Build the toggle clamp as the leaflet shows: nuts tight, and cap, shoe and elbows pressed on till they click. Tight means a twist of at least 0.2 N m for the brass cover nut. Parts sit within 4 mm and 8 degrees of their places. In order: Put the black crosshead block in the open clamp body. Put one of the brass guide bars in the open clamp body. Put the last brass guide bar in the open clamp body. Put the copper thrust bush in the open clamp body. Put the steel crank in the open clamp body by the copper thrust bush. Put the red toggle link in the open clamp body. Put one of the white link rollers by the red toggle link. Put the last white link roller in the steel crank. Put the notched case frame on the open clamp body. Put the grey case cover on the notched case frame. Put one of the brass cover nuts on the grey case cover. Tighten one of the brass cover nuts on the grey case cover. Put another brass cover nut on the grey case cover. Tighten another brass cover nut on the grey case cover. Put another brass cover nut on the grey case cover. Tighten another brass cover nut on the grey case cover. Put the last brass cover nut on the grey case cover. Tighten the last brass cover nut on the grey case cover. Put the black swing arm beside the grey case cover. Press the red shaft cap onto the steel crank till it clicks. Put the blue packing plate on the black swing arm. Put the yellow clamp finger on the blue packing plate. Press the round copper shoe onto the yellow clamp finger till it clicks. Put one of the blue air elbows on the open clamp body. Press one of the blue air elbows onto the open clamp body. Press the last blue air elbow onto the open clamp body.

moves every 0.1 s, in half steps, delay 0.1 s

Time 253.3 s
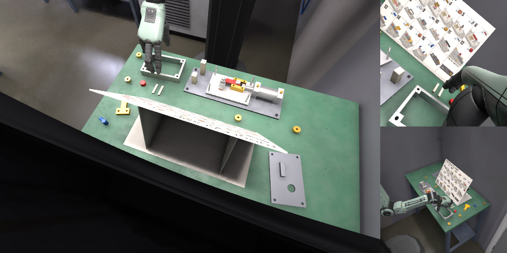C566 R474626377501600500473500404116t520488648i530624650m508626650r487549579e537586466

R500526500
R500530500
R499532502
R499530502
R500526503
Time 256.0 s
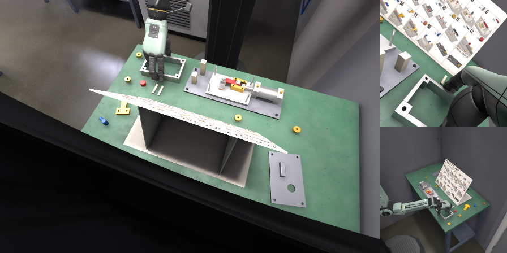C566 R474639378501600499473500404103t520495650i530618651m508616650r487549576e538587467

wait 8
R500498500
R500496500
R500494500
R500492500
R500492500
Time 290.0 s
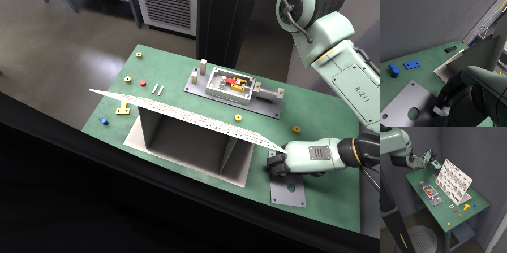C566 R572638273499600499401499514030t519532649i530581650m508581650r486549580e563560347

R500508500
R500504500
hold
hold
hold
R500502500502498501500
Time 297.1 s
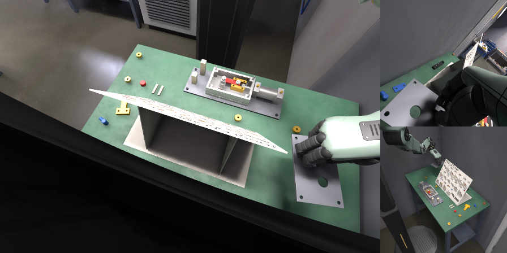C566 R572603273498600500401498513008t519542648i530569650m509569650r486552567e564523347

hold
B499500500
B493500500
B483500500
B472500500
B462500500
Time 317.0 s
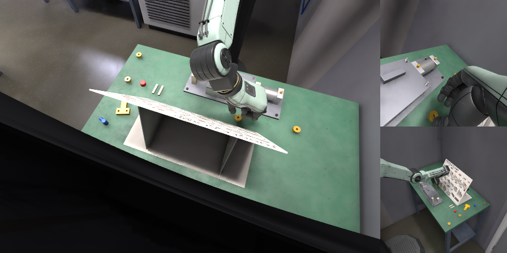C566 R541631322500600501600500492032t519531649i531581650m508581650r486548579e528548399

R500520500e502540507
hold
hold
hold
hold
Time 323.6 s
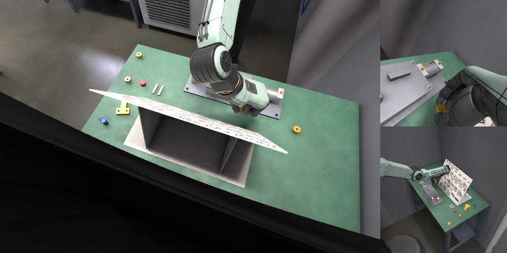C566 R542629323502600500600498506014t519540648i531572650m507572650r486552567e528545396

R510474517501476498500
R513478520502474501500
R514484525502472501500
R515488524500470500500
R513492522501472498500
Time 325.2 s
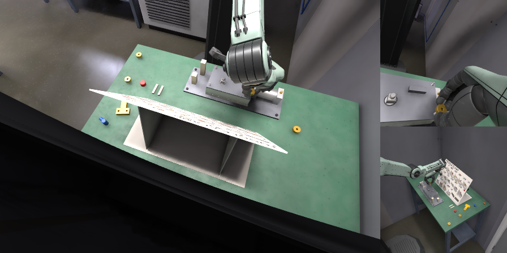C566 R549623335502600502578497562014t519540648i531572650m507572650r486552567e536544394

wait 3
R500502500
R499504502
hold
R500502500
R500502500
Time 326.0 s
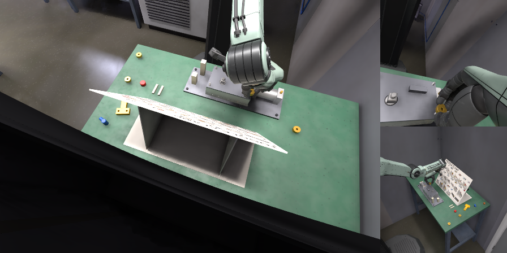C566 R549623336501600502578497562014t519540648i531572650m507572650r486552567e536544394

hold
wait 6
R500502500
hold
R500502500
R500500500
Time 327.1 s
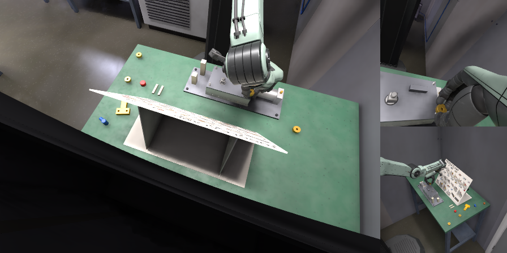C566 R549624336501600502578497562014t519540648i531572650m507572650r486552567e536544393

hold
hold
R500502500
R500504500
hold
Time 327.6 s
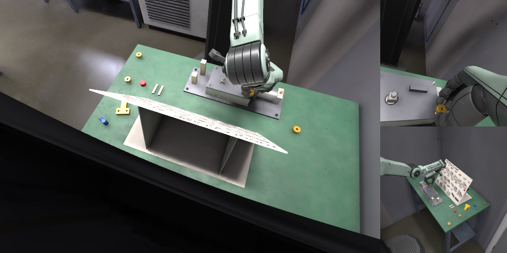C566 R549624336501600502578497562014t519540648i531572650m507572650r486552567e536543393

hold
hold
R500502500t500518494i498490496m500491497
R500504500
hold
hold
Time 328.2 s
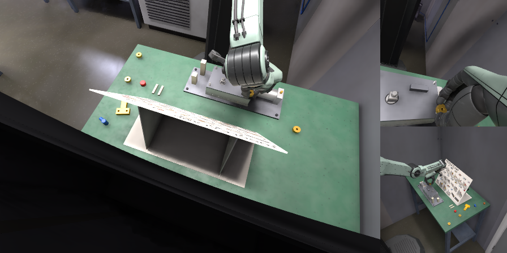C566 R549625336501600502578497562014t518540648i530572650m507573650r486552567e536543393

hold
hold
R500502500
hold
hold
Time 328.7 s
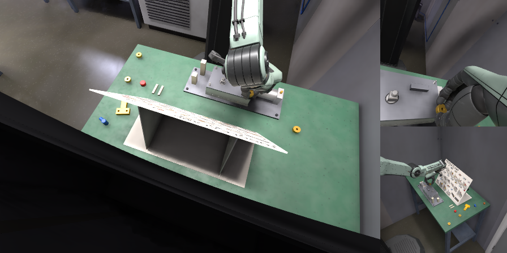C566 R549625336501600502578497562014t518540648i530572649m507573650r486552567e536543393

R502500501
hold
hold
R500502500
R500504500
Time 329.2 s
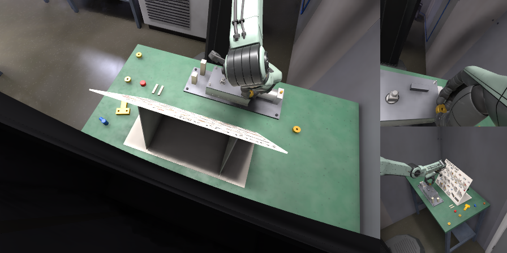C566 R549626336501600502578497562014t518539648i530572649m507573650r486552567e536543393

hold
hold
R500504500
R500506500t502519494m500491496
hold
R500504500500500500500
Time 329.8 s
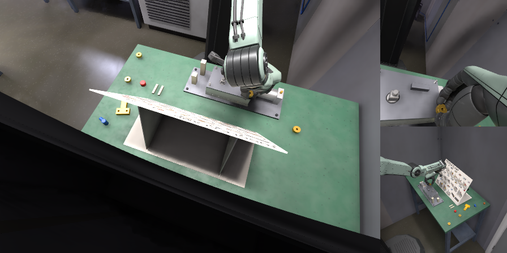C566 R549626336502600502578497562014t518539648i530572649m507572650r486552567e536542392

hold
hold
R502504501500516500500
R502506501500532500500
R500504500500538500500
R500504500500538500500
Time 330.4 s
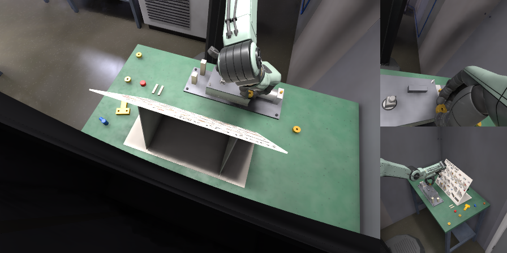C566 R549626336502600502587497550014t519539648i530572649m508572650r486552567e535547396

R502506501500538500500
R502506501500538500500
R502504501500538500500
R502504501500538500500
R502504501498538499500
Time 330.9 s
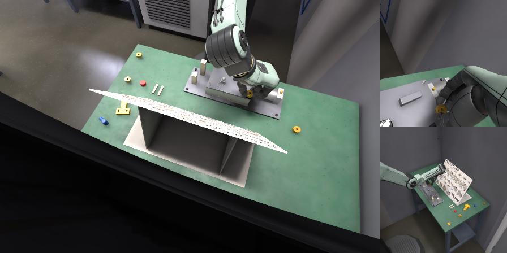C566 R549626336502600501598498519014t519539648i530572649m508572650r486552567e533558408

R500504500498538499500
R500504500500538500500
R501504498500538500500
R500504500500538500500
R500504500500538500500
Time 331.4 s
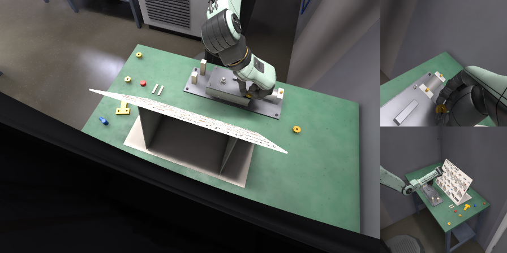C566 R549626337503600500598497480014t519539648i530572649m508572650r486552567e534567420

R500504500500538500500
R500504500500534500500
R500504500500522500500
hold
hold
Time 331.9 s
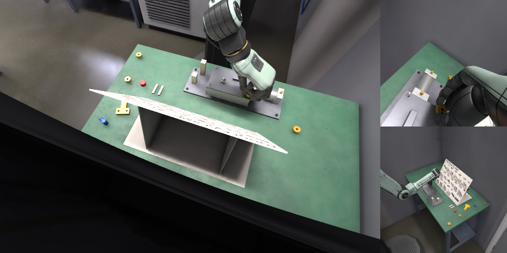C566 R549626337503600499589497455014t518539648i530572649m508572650r486552567e536572430

R500504500500516500500
R500504500500530500500
R500504500500534500500
R500504500500536500500t503519494m500491496
R500504500500536500500
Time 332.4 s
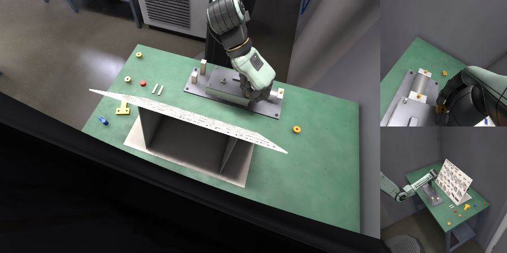C566 R550626337503600499579497439014t518539648i530572649m508572650r486552567e537574435

R500504500499534502500
R500504500499534502500
R500504500500536500500
R500504500500536500500
R500506500500536500500
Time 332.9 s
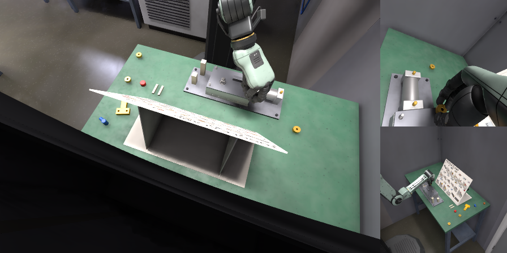C566 R550626337502600498552497415014t519539648i530572649m508572650r486552567e540578444

R501504498500536500500
R500504500499534502500
R500506500499534502500
R501506498500536500500
R500506500500536500500
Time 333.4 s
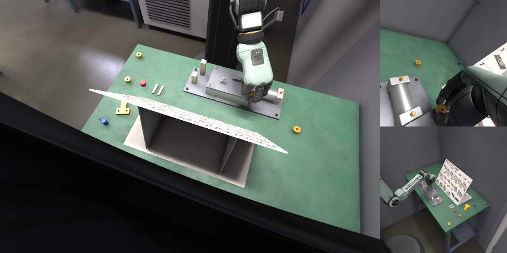C566 R551626337501600497525497403014t519539648i530572649m508572649r486552567e543579451

R500506500500536500500i499491498
R501506498500534500500
R500506500500534500500
R500506500502536501500
R503506500502536501500
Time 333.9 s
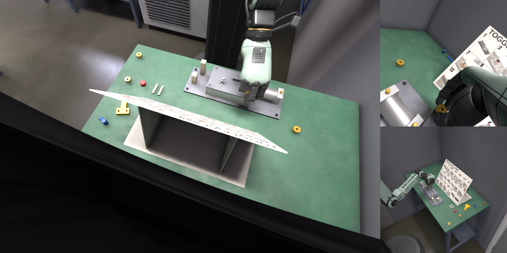C566 R551626337501600497488497401014t519539648i531572650m508572649r486552567e545580453

R500506500499536502500
R500506500500536500500
R500506500502534501500
R500506500502534501500
R500506500502536501500
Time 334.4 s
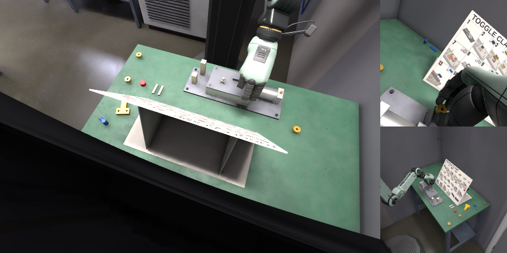C566 R551626337500600497459497409014t519539648i531571650m508572649r486552567e547579452

R500506500502534501500
R500506500502520501500
hold
hold
R500506500500516500500
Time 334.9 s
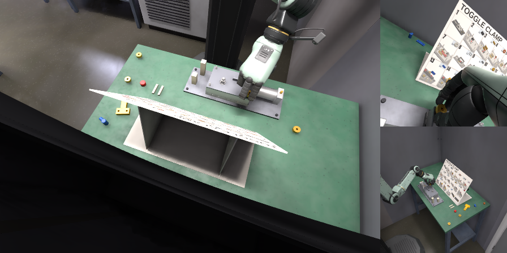C566 R551626336498600497440497420014t519539648i531571650m508572649r486552567e549579448

R500506500500530500500
R500506500502534501500
R500506500502536501500
R500506500501536498500
R500506500501536498500
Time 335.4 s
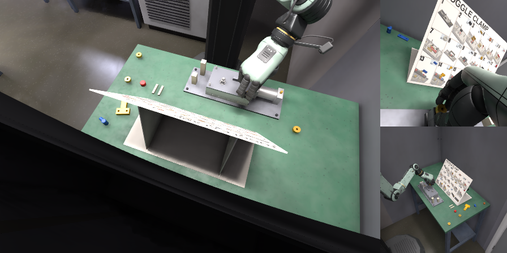C566 R551626336498600497422497437014t519539648i531571650m508572649r486552567e552577443

R500506500502536501500
R501506498502534501500
R501506498502534501500
R500506500503536500500
R500506500501536498500
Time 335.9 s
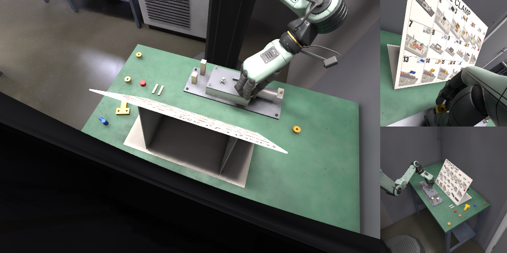C566 R551626335497600498405497470014t519540648i531571650m508572649r486552567e555573433

R501506498500536500500
R501506498502534501500
R500506500503534500500
R500506500503536500500
R500506500502536501500
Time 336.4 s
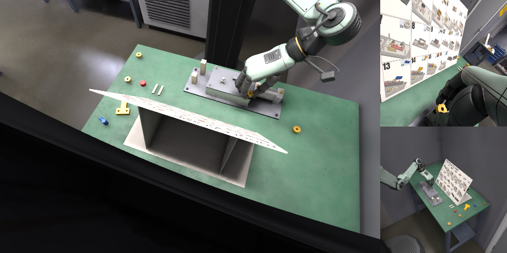C566 R551626335497600499400497503014t519540648i531572650m508572649r486552567e559568423

R500506500500534500500
R500504500501534498500
R500506500501536498500
R500506500503536500500t504519494i498490496
R500506500503536500500
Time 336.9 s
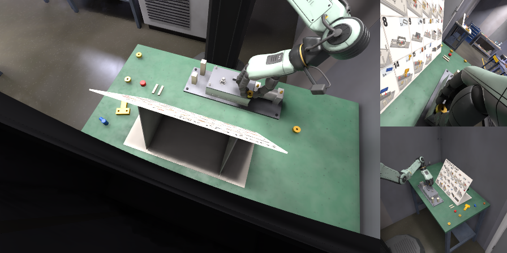C566 R551626335497600500407497536013t519540648i531572650m508572649r486552567e560560412

R500506500500536500500
R500506500500534500500
R498506499501534498500
R498504499501536498500
R500504500500534500500
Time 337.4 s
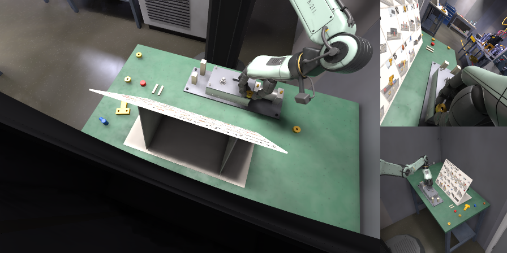C566 R551627334497600501421497562013t520540648i532572650m508572649r486552567e560550400

R500504500500520500500
hold
hold
Rt501514496i498492498m500494498
Rt500505499i499497499m500498499
Rt500499500i500500499m500501500
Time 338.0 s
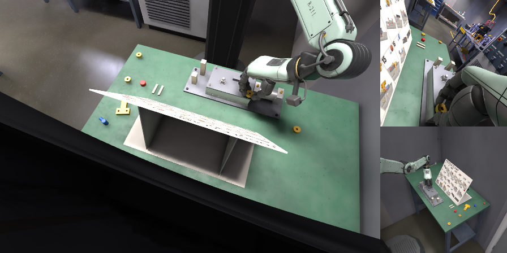C566 R551626334497600501432497573014t520540648i532572650m508572650r486552567e560544395

Ri500501500
Rt500499500m500501500
Ri500501500
Rt500497500i500502500m500503500
Rt500496500i500504500m500504500
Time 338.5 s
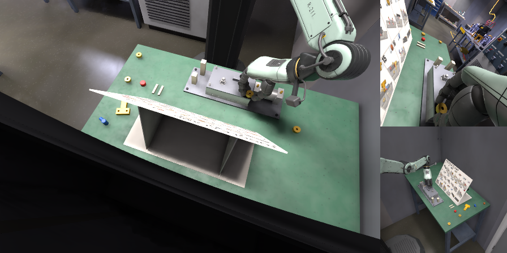C566 R551627334497600502432497573018t520538649i532575650m508574650r486552567e560544395

Ri500504500m500504500
Ri499502500m500502500r500499504
Rr500498506
Rr500499506
Rr500499507
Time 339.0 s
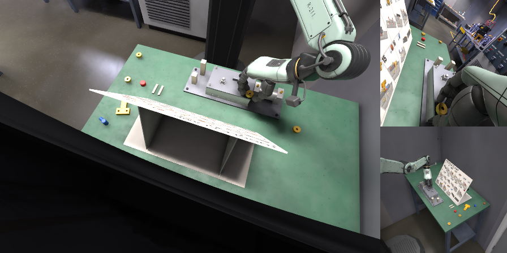C566 R551627334497600502432497573026t520534649i531578650m508578650r486550571e560544395

Rr500499506
Rr500499505
R500500500500498500500
R500500500500484500500
R500500500500470500500
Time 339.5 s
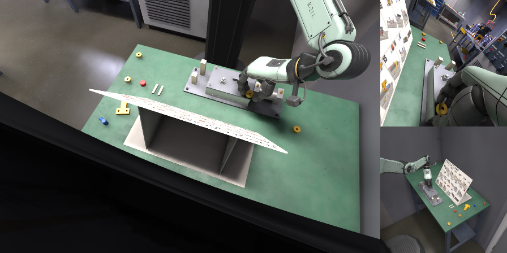C566 R551627334497600501430497572026t520534649i531578650m508578650r486549579e560544395

R500500503500464500500
R500500503500462500500
R499500502500462500500
R500500500500464500500
R500500500499464502500
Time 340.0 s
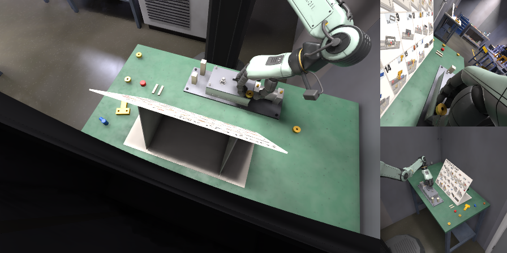C566 R551627335498600501410497543026t520534649i531578650m508578650r486549579e560556407

R500500500499462502500
R502502501500462500500
R500502503500464500500
R499500502499464502500
R500500500500464500500
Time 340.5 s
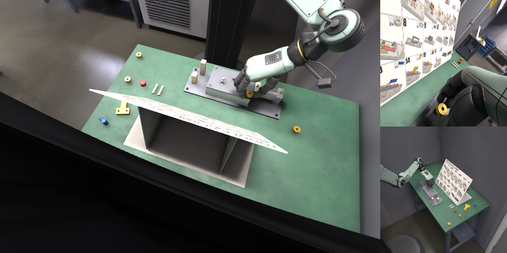C566 R551627335497600500400497508026t520534649i531578650m508578650r486549579e559565418

R500500500498464499500
R499500502498462499500
R500500503500462500500
R499500502499464502500
R500502500497464500500
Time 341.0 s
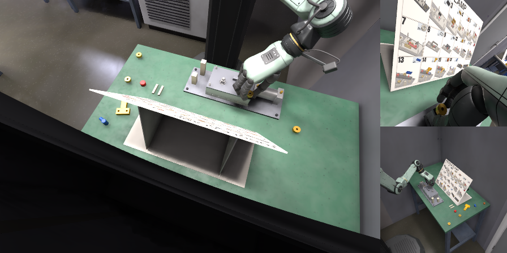C566 R551627335497600499404497472026t520534649i531578650m508578650r486549579e556571430

R500502500498464499500
R499500502500464500500
R499500502500462500500
R499500502498462499500
R499500502498464499500
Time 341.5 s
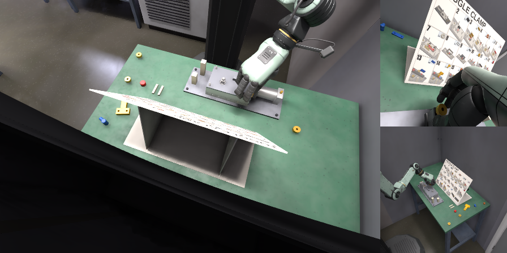C566 R551627336498600498420497440026t520534649i531578650m508578650r486549579e552576440

R499500502500464500500
R500500500500464500500
R500500500498464499500
R498498499498464499500
R499500502500462500500
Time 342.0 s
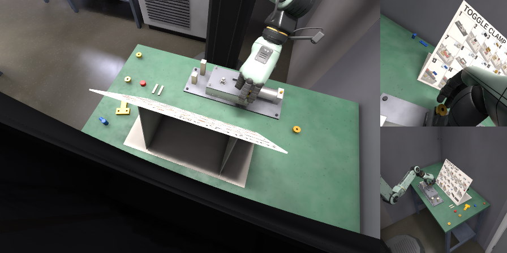C566 R551627336499600498443497418026t520534649i531578650m508578650r486549579e549579448

R499500502500462500500
R499500502498464499500
R500500500498464499500
R498500499500464500500
R498500499500464500500
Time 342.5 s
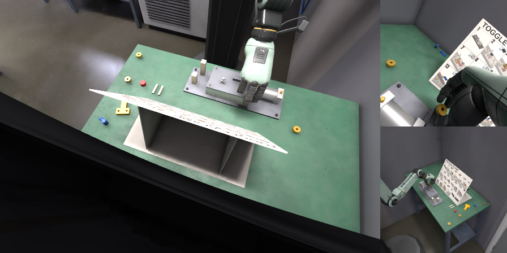C566 R551627337499600497480497402026t520534649i531578650m508578650r486549579e546580453

R499500502498464499500
R499500502498462499500
R500500500501462498500
R498500499501464498500
R498500499500464500500
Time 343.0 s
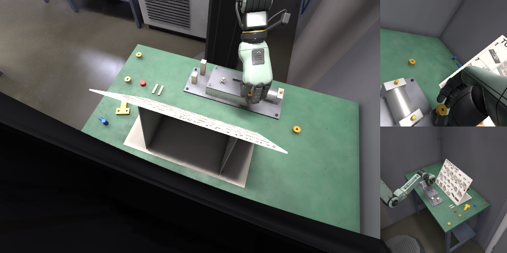C566 R551627337501600497516497401026t520534649i531578650m508578650r486549579e544580452

R500500500500462500500
R499498502500462500500
R497498500500464500500
R498500499501464498500
R498500499501464498500
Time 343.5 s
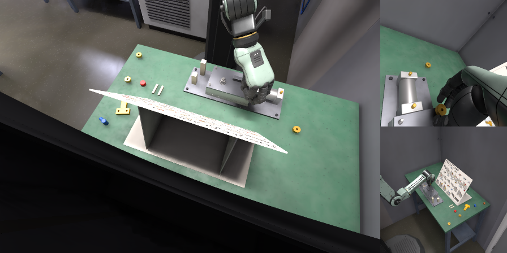C566 R550626337501600497550497413026t520534649i531578650m508578650r486549579e541578447

R498500499500462500500
R499500502500462500500
R500500500501464498500
R498500499503464500500
R498500499502464501500
